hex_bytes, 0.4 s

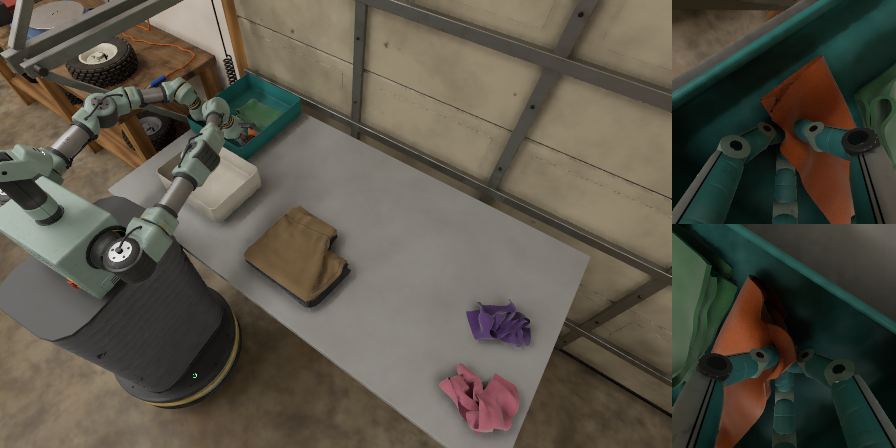R -393 1110 1177, 17 92 35, -56 38 -73, 1, tips 0 -13 145, 3 4 144, -7 4 144. L -529 1110 1279, 23 92 31, 55 -39 74, 2, tips 0 18 146, 5 -1 147, -4 0 147. Base. Camera 1959, 0 83 56, 100 0 0

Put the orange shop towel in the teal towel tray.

7FE8118007E98127FAFFF8008008008008008008008008007FE7F180182C807805F69800800800800800800800800800800800800
